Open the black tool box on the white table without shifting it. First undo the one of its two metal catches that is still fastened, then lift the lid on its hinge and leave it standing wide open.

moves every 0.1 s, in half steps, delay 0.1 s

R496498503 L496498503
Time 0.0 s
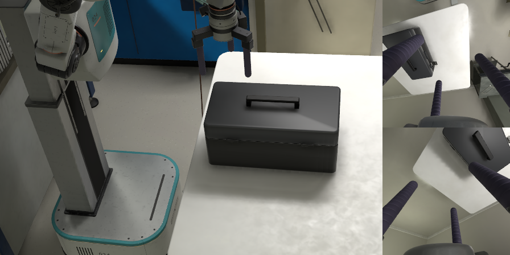C544 R493756569500600500519500598116e396698589 L509758691500600500519500598116e429695749

R500502509500498500500
R501510521502496501500
R504524536501492503500
R506534550503488504500
R506542566504486506500
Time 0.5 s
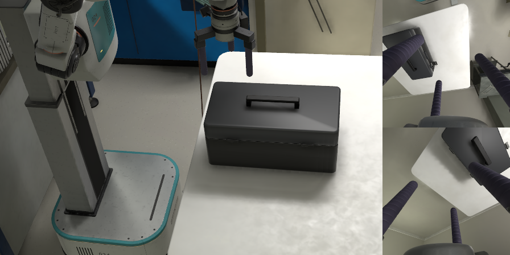C544 R494761574498600501514499599116e397698589 L508757691500600500519500598116e429695749

R509550579504484506500
R513556585504480506500
R512556590505480507500
R511556589506482505500
R511554589506482505500
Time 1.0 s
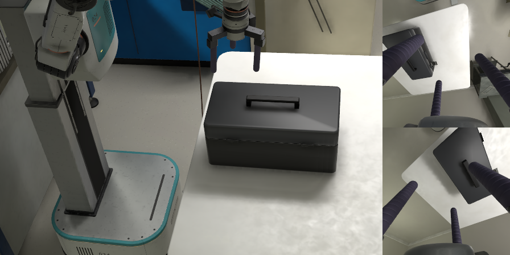C544 R498776596491600504497496600116e404700593 L508758691500600500519500598116e429695749

R510552590506480505500
R512554590504480505500
R512556590505480507500
R512556590505480507500
R512558587506480505500e555528537
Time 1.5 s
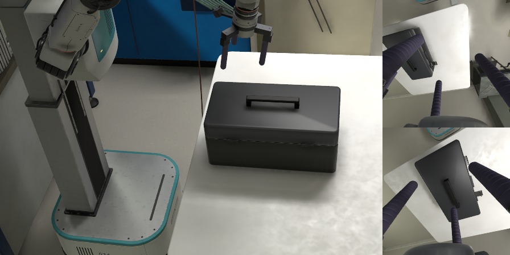C544 R502792621483598506479491597116e417705599 L508758691500600500519500598116e429695749

R511560584506482505500e555532537
R510562581506480505500 L497498501
R509564579506480505500
R512568573506480505500
R511572571505480507500
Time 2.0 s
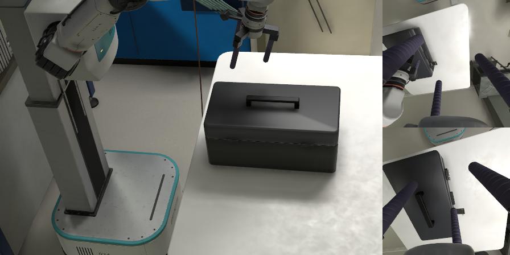C544 R506810644475597507461484591116e431713609 L509758691500600500519500598116e429694749

R507568562504480505500
R504558549504482505500
R502544535504488505500
R501534525504492502500
R500520513503494499500
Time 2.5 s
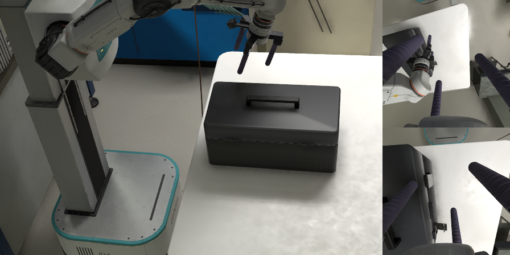C544 R508826658469595506449478583116e444727618 L509758691500600500519500598116e429694749

hold
hold
R496498498
hold
hold
R496496498
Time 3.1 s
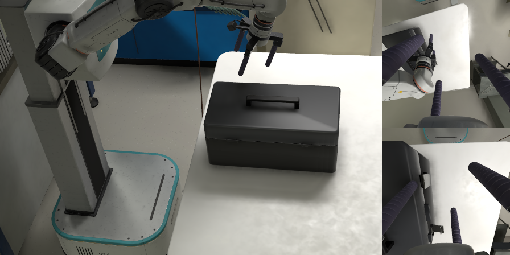C544 R508828659469595506447477582116e445729618 L509758691500600500519500598116e429694749

hold
hold
R496500500
R496514498
R497526496
R498532495500502500500
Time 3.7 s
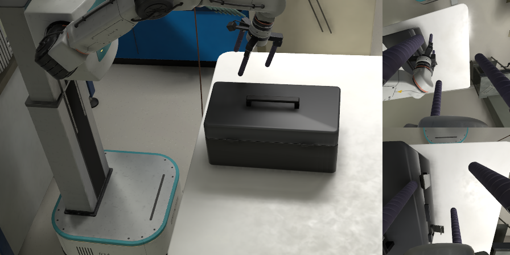C544 R508829659469595506447478582116e445729618 L508758691500600500519500598116e429694749

R498530495
R497524496
R496518498500500500500
R496514500
R497512501
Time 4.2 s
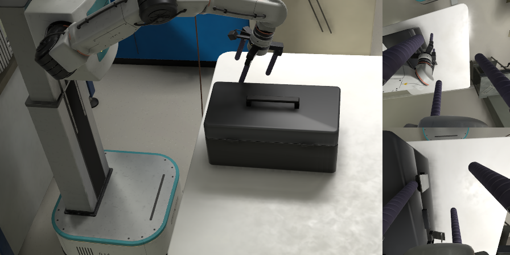C544 R508837658468595506448477582116e447733617 L509758691500600500519500598116e429694749

R499510502
R498508504
R497508505498498499500
R495510509497494501500
R494512512496490503500
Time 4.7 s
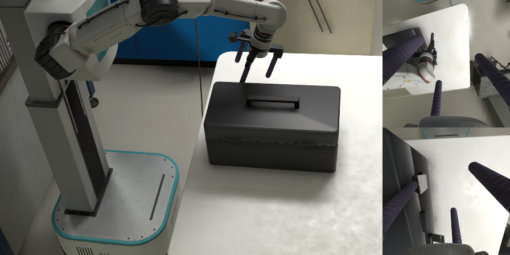C544 R508840659468595505447478582116e448734619 L508758691500600500519500598116e429694749

R493514514495488502500
R492512516490486502500
R491514518487482503500
R490518520487478504500
R487522520487476504500
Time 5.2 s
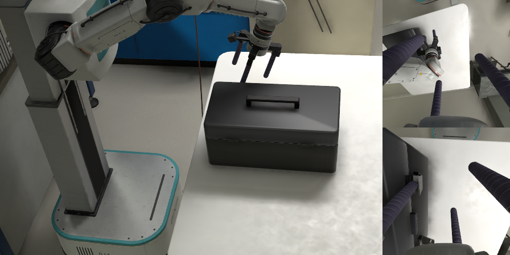C544 R507843663466594493438483576116e450738628 L509758691500600500519500598116e429694749

R486524518487476504500e511536539
R486526513487476504500e514542530
R486530511487476504500e513544527
R487530507487476504500e511544526
R487528503487480504500e510542521
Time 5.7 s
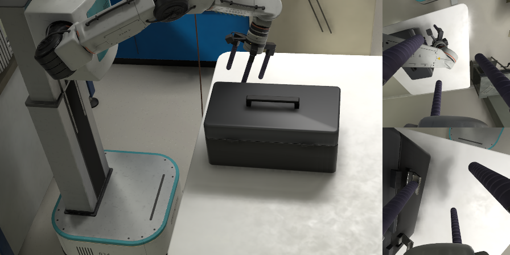C544 R504851668465589472422489562115e453746639 L509758692500600500519500598116e429695749

R488524501489482503500e510536516
R489522499492484503500e507530513
R490516497492486503500e505526512
R489498495492486503500e504516509
R492478494490486502500e499502506
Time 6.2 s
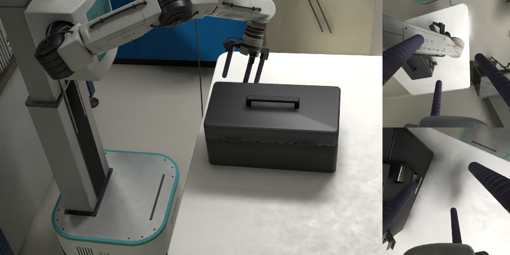C544 R501857669468584456413492548116e454754643 L509758691500600500519500598116e429695749

R492464489487480504500e496496512
R497456483484474505500e494492515
R505452478481472506500e494494515
R512452472480470508500e495496513
R520454465480470508500e498498508
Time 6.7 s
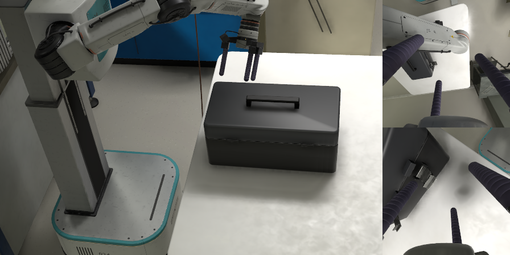C544 R501848665476576440405493530116e453751645 L508758692500600500519500598116e429695749

R525458461481470506500e501500503
R531462457479470505500e501502498
R534464455479470505500e502502496
R536468456481470506500e505504491
R539472455479470505500e504506488
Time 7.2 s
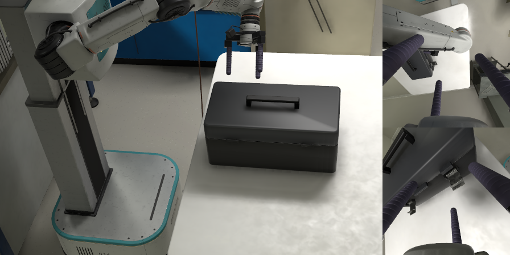C544 R509837655492562422401490503116e453749644 L509758691500600500519500598116e429695749

R539476455479470505500e501500494
R538478457480470508500e499496497
R539480459479470505500e501500485
R535486462479468505500e505504482
R532492465481468506500
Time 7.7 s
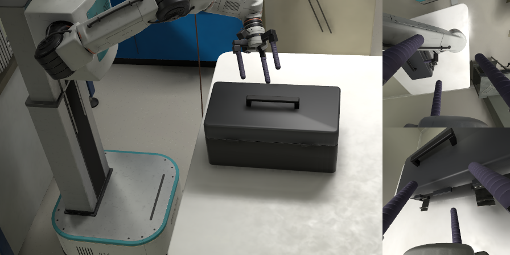C544 R521831643512547412405481477116e453748641 L509758692500600500519500598116e429695749

R528496472481470506500
R522500480482474504500
R514504487485476503500
R508506493489480503500
R505504496492488503500
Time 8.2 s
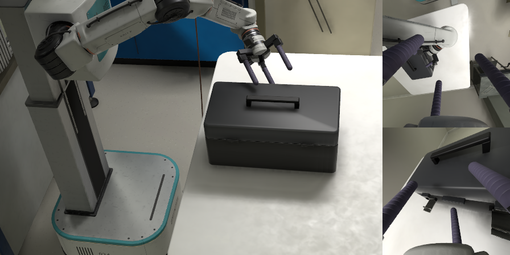C544 R528831636534533412415470456116e453747639 L509758691500600500519500598116e429695749

R499502497497494501500
hold
hold
R504502488
R508504480
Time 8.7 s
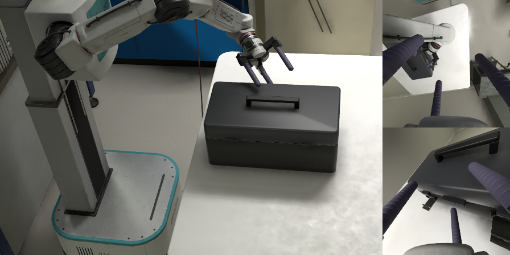C544 R529832636539530413419468452116e453746638 L509758691500600500519500598116e429695749

R508504475
R506500476
R503492481
R499482488501500498500
R497476492505500498500
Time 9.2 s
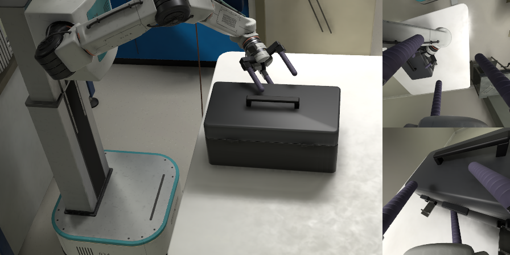C544 R532832630539530413418468452116e453747635 L509758691500600500519500598116e429695749

R496470491510500498500
R496460487515502497500
R494452481521504495500
R492444476525504495500
R491438469529502497495
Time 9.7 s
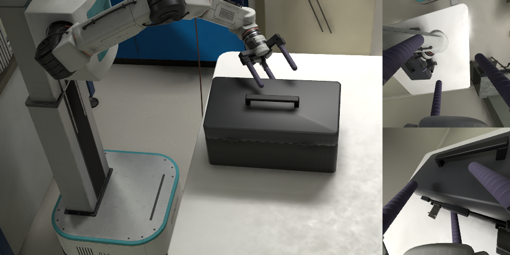C544 R531823628539540417417476449116e450738625 L509758692500600500519500598116e429695749

R491434460531502496500
R491436452532504494488
R490442445534504495500
R488448440534504495493
R486452435534504495500
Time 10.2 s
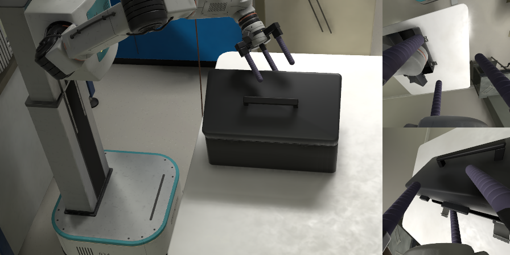C544 R529807617540562432416495447104e439728598 L508758691500600500519500598116e429695749

R486458430536504496491
R486464427536504496500
R484470426536504496500
R486474427533502497500
R485478429531502496500
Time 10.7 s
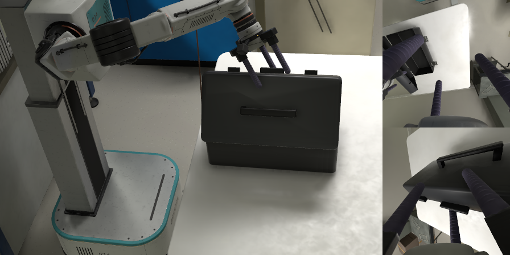C544 R525796599541579455414517452088e422730568 L509758691500600500519500598116e429695749

R485484432530502498500
R485490436529502497500
R487496437527502496500
R486498439526500498500
R486502444525500499500
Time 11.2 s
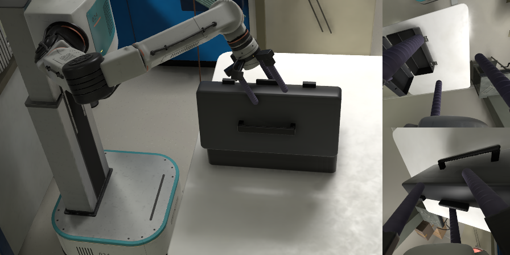C544 R522793580544588479414533460088e406741549 L508758691500600500519500598116e429695749

R487506451523500498500
R488506458521502498500
R489506465517502497500
R490506470514500498500
R494506477512500499500
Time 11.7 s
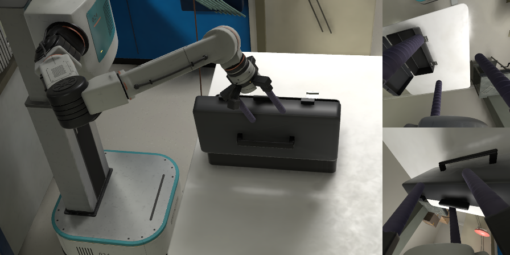C544 R519795566545589498415542469088e396751541 L508758691500600500519500598116e429695749

R493504483510500498500
R492500485507500499527
R487484491504500500500
R480466499
R474448502
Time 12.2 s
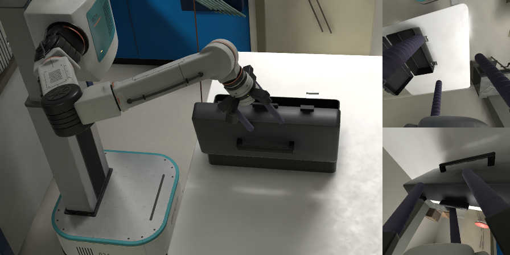C544 R517795560546589506415546472095e392754539 L509758691500600500519500598116e429695749

R469434504
R470430507
R476436508
R482448509
R488462510
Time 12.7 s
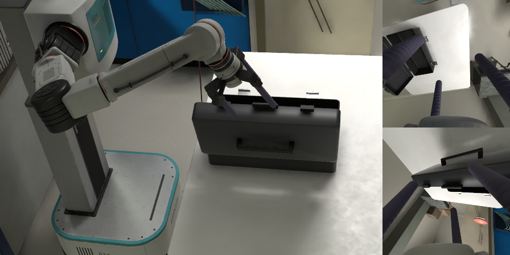C544 R510779561546589506416546472115e388750539 L508757691500600500519500598116e429695749

R495480506
hold
R496498503
hold
hold
hold
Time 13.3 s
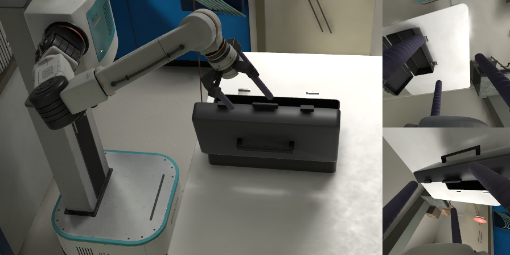C544 R508774561546589506415546472115e387748540 L508758691500600500519500598116e429695749

R499496506
hold
hold
R498498504
hold
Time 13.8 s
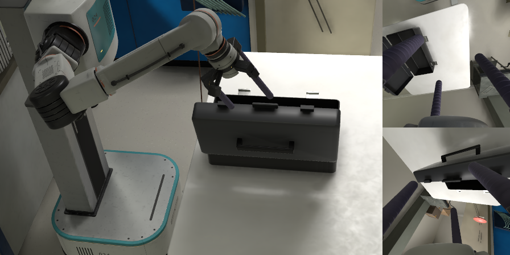C544 R509774562546589506415546472115e387748540 L509758691500600500519500598116e429695749

hold
hold
hold
hold
hold
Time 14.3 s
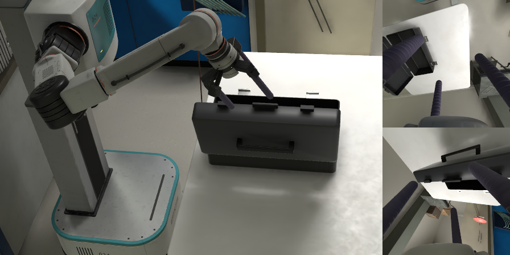C544 R509774562546589506415546472115e388748540 L508758691500600500519500598116e429695749

done
